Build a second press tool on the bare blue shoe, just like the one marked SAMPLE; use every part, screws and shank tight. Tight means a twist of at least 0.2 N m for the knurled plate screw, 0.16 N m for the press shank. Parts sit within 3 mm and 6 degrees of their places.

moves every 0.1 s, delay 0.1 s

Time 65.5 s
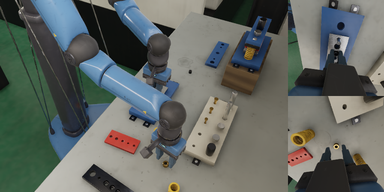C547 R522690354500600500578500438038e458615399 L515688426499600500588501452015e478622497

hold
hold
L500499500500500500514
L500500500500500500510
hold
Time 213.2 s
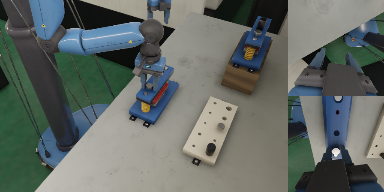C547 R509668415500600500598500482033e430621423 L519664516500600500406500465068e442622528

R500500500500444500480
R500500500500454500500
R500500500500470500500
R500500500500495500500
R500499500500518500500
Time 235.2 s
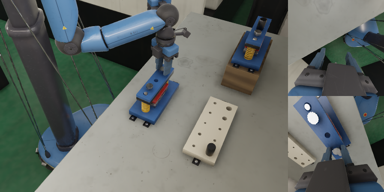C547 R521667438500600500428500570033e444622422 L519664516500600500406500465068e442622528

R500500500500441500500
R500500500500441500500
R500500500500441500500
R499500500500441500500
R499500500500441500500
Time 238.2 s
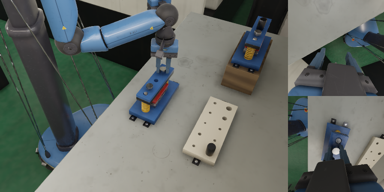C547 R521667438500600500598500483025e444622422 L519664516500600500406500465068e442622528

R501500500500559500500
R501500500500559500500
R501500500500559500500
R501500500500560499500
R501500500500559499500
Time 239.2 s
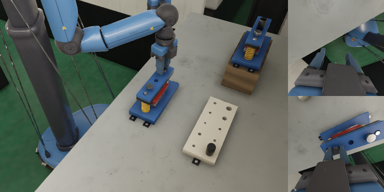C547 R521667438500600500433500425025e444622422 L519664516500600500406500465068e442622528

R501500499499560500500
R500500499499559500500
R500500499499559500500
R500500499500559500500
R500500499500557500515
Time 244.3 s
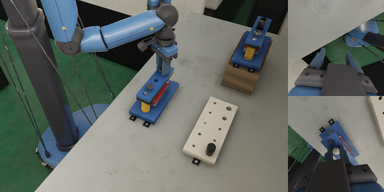C547 R521668438500600500548500412025e444622422 L519664516500600500406500465068e442622528

R501500500500559500500
R501500500499559500500
R501500500499559500500
R501500500500559500500
R501500499500560500500
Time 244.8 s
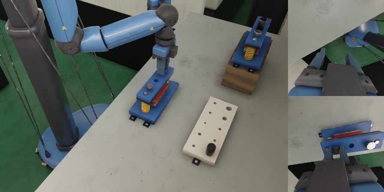C547 R521668438500600500442500418025e444622422 L519664516500600500406500465068e442622528

R501500499500560500500
R500500499499559500500
R500500499499559500500
R500500499500559500500
R500500499500559500500
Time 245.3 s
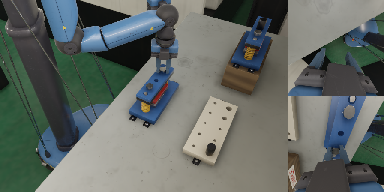C547 R521668438500600500401500517025e444622422 L519664516500600500406500465068e442622528

R500500499500557500515
R500500499500547500508
R500500500500532500500
R500500500500506500500
R500500500500481500500
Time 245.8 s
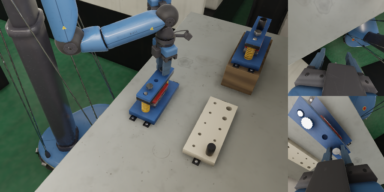C547 R521668438500600500454500589039e444622422 L519664516500600500406500465068e442622528

R500500500500460500500
R499499500500448500500
R499499500500443500500
R500500500500442500500
R500500500500442500500
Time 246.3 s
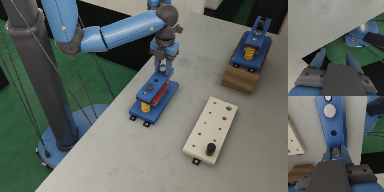C547 R521668438500600500406500535033e444622422 L519664516500600500406500465068e442622528

R500500500500442500500
R500500500500442500500
R500500500500442500500
R500499500500442500500
R500499500500443500500
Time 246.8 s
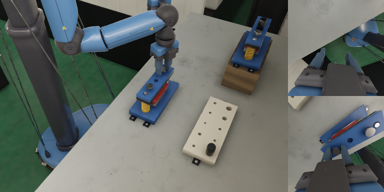C547 R521668438500600500427500432033e444622422 L519664516500600500406500465068e442622528

R500500500500443500500
R500500500500442500500
R499500500500442500500
R499500500500442500500
R500500500500442500500
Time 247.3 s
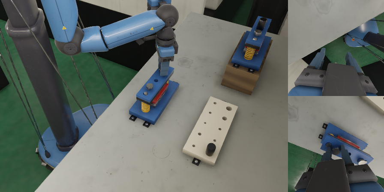C547 R521668438500600500527500404033e444622422 L519664516500600500406500465068e442622528

R500499500500442500500
R500499500500443500500
R500500500500443500500
R500500500500442500500
R500500500500442500500
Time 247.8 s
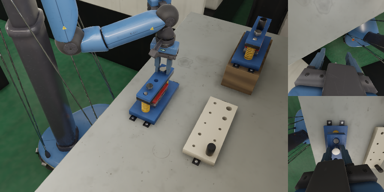C547 R521668438500600500598500480033e444622422 L519664516500600500406500465068e442622528

R500500500500442499500
R500500500500444499480
R499500500500455500500
R500499500500469500500
R500499500500494500500
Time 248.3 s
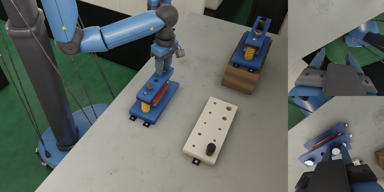C547 R521668438500600500569500573033e444622422 L519664516500600500406500465068e442622528

R500499500500518500500
R500499500500538500500
R500499500500550500500
R500499500500555500500
R500499500500556500500
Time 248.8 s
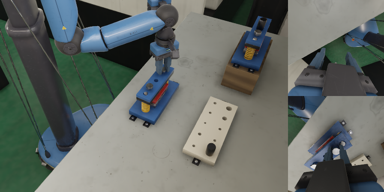C547 R521668438500600500591500541025e444622422 L519664516500600500406500465068e442622528

R500499500500556500500
R500499500500556500500
R500499500500556500500
R500499500500556500500
R500499500500555500500
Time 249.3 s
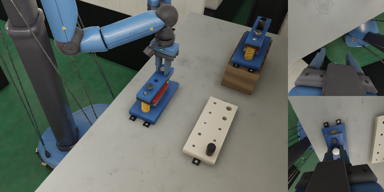C547 R521668438500600500580500440025e444622422 L519664516500600500406500465068e442622528

R500499500500555500500
R500499500500556500500
R500499500500556500500
R500499500500556500500
R500499500500556500500
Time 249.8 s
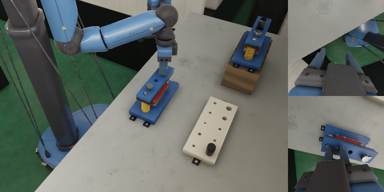C547 R521668438500600500488500401025e444622422 L519664516500600500406500465068e442622528

R500499500500556500500
R500499500500556500500
R500499500500555500500
R500499500500555500500
R500499500500556500500
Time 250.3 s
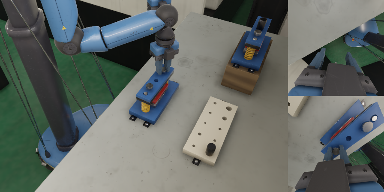C547 R521668438500600500412500453025e444622422 L519664516500600500406500465068e442622528

R500499500500556500500
R500499500500556500500
R500499500500554500500
R500499500500545500500
R500499500500533500500
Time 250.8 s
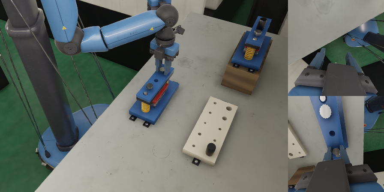C547 R521668438500600500420500560026e444622422 L519664516500600500406500465068e442622528

R500500500500518500500
hold
hold
hold
hold
R500500499500512500500
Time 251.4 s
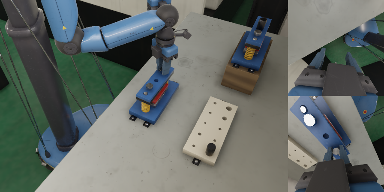C547 R521668438500600500442500581025e444622422 L519664516500600500406500465068e442622528

R500500499500520500500
R500500500500515500500
hold
hold
hold
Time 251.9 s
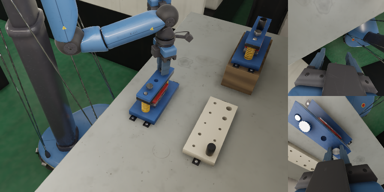C547 R521668438500600500458500591025e444622422 L519664516500600500406500465068e442622528

hold
R500500500500501500514
R500500500500501500510
hold
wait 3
R500491500
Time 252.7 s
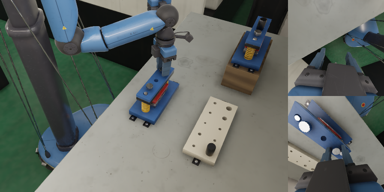C547 R521668438500600500459500591035e444622422 L519664516500600500406500465068e442622528

R500476499500499500500
R504472491500488500511
R511481477500471500500
R517492467500458500500
R518503464500454500500
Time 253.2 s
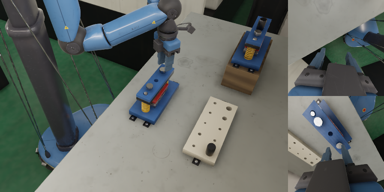C547 R524659433500600500441500581035e447622422 L519664516500600500406500465068e442622528

R518508464500453500500
R518510463499452500500
R518510463499452500500
R518510463500451500500
R519510463500451499500
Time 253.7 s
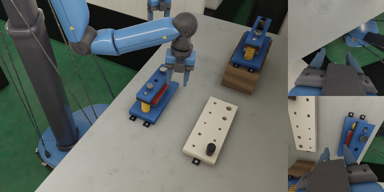C547 R534663413499600500400499505046e456621421 L519664516500600500406500465068e442622528

R519510462500450499500
R519510462499450500500
R519510461499449499500
R520510461500448499500
R520510460500448500500
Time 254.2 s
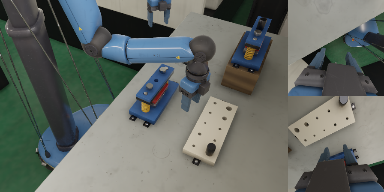C547 R544668392500600501438500422046e468619415 L519664516500600500406500465068e442622528

R520510460499448500500
R519510462499450499500
R518510464499452499500
R515508469499459499500
R512506475500467500500
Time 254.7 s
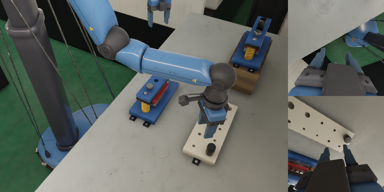C547 R555674371500600500528500404046e482612404 L519664516500600500406500465068e442622528

R509504483500476500500
R506502490499485499500
R502501496499493499500
hold
R500499500500500500500
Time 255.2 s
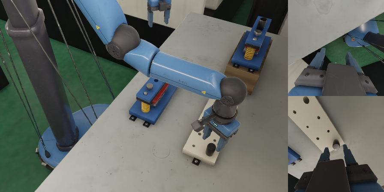C547 R559677362500600500563500422046e488607399 L519664516500600500406500465068e442622528

hold
hold
hold
R500513500
R500526500
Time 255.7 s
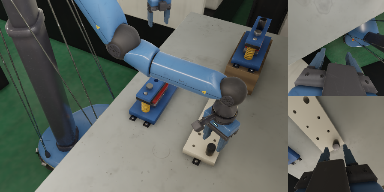C547 R559677362500600500563500422046e488607399 L519664516500600500406500465068e442622528

R500525500
R500517499
R500508499
R499502500
hold
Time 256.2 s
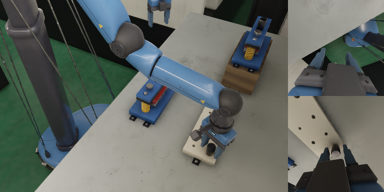C547 R559687362500600500563500422046e491605397 L519664516500600500406500465068e442622528

R499500501500500500472
hold
hold
hold
hold
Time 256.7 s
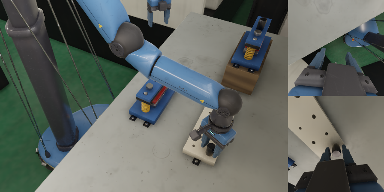C547 R559687362500600500563500422040e491605397 L519664516500600500406500465068e442622528

R500499500
hold
hold
R500484500
R499467502500498500500
R493457510500490500500
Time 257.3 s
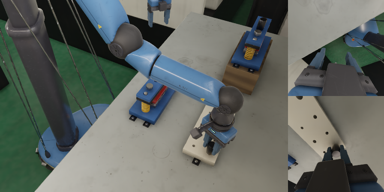C547 R559682362500600500563500423028e490606398 L519664515500600500406500465068e442622528

R486454520500480500500
R479462531500469500500
R474475539500461501500
R471486542500458501500
R472492542501458501500
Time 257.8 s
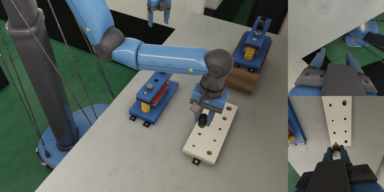C547 R549664377500600499593499464028e477614407 L519664516500600500406500465068e442622528

R472495542501457501500
R472495542500457500500
R471495542500457500500
R471495542501457500500
R471495542501457501500
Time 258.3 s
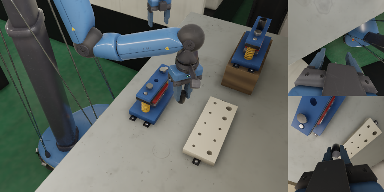C547 R534661399500600499591500542028e460621418 L519664516500600500406500465068e442622528

R472495542500458501500
R473495540500459500500
R475496537501462500500
R478497531501468501500
R483498525501474501500
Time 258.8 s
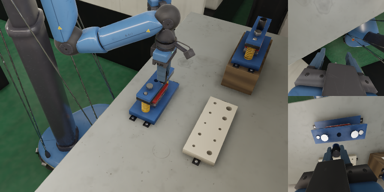C547 R519658420500600500538500593028e444622422 L519664516500600500406500465068e442622528

R489501516501483500500
R494503509500491500500
R498503504
hold
hold
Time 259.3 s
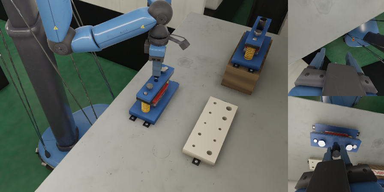C547 R515659427500600500516500599028e438622422 L519664516500600500406500465068e442622528

hold
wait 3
R499503499
R499507499
R500508500
R500507500
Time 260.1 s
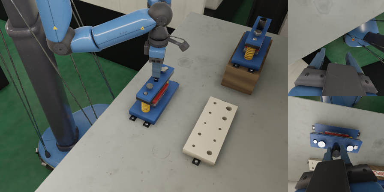C547 R515661426500600500517500599028e438622422 L519664516500600500406500465068e442622528

R500506500
R500504500
R500502500
hold
hold
